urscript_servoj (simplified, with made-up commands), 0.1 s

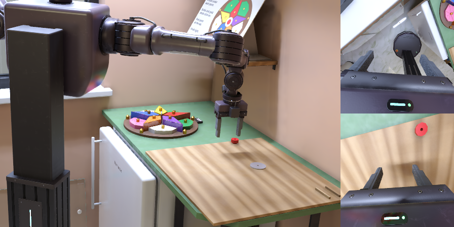R joints 82 94 -99 98 -71 -1 -117, 356 -516 87, 3 2 -100, 52 -85 0, 70. L joints -9 139 43 123 -77 54 153, 358 216 415, 0 0 -100, 0 -100 0, 110. Torso joints 838. Base. Camera -1447 -762 755, 92 24 -32, 27 -96 5
right: servoj([1.4396, 1.6334, -1.7352, 1.7174, -1.2424, -0.0165, -2.0433])
right: rq_move(93)
left: servoj([-0.1494, 2.4283, 0.7553, 2.1497, -1.3478, 0.9431, 2.6770])
left: rq_move(0)
set_torso([0.838])
set_base([0.000, 0.000, 0.0000])

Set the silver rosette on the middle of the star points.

right: servoj([1.4189, 1.7138, -1.7151, 1.6595, -1.2583, 0.0090, -2.2120])
left: servoj([-0.1430, 2.4351, 0.7554, 2.1407, -1.3551, 0.9536, 2.6671])
set_torso([0.834])
